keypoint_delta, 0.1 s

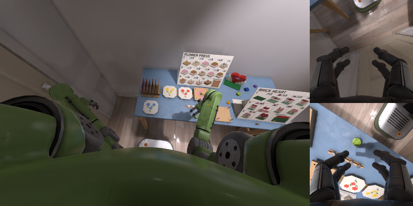R 338 785 285, 0 100 1, -90 0 -43, 58, tips 18 -37 146, 18 37 147, -18 36 147, -18 -37 147. L -443 675 247, 0 100 -1, -54 0 -84, 58, tips 19 37 146, 18 -37 147, -18 -37 147, -18 37 146. Base. Camera 1666, 0 91 42, 100 0 0

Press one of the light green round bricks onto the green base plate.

R506504492494499488506499511t500505500i500495500m500495500r500505500 L500500500503500504498500496i500500500m500500500r500500500 B500500500
